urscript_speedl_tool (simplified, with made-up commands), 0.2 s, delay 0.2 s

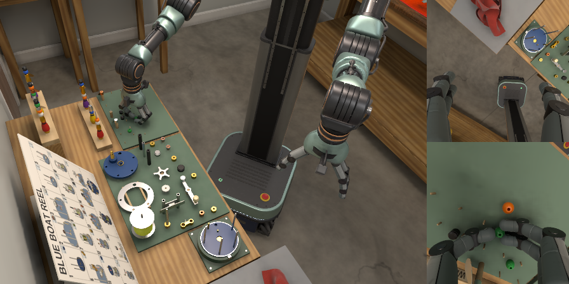R -207 1007 978, 0 100 0, 90 0 -44, 5, tips 0 -12 129, 12 10 131, -12 10 130. L 278 696 518, 0 100 0, -92 0 39, 126, tips 0 75 145, 12 -74 147, -12 -74 147. Base. Camera 1007, 6 75 66, 100 -7 0

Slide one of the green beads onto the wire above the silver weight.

right: speedl(in_tool([-0.003, -0.006, 0.005, 0.00, 0.00, 0.00]), a=5)
right: rq_move(252)
right: set_thumb([0.000, 0.000, 0.000])
right: set_index([0.000, 0.000, 0.000])
right: set_middle([0.000, 0.000, 0.000])
left: speedl(in_tool([0.000, 0.000, 0.000, 0.00, 0.00, 0.00]), a=5)
left: rq_move(0)
left: set_thumb([0.000, 0.000, 0.000])
left: set_index([0.000, 0.000, 0.000])
left: set_middle([0.000, 0.000, 0.000])
set_base([0.000, 0.000, 0.00])
